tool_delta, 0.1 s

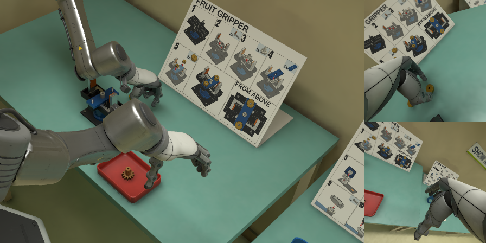R 55 876 723, 0 100 0, 89 0 46, 104, tips 9 -10 133, 25 112 135, 7 113 135, -11 113 131. L -16 1095 1159, 0 100 0, -87 0 -49, 21, tips 14 -25 134, 16 -76 135, 6 -47 80, -11 -43 71. Base. Camera 1132, 6 70 71, 100 -9 0

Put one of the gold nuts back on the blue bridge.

R500500500500500500500t500500500 L500501502500500500501t500501500i500500500m500500500r500500500 B500500500
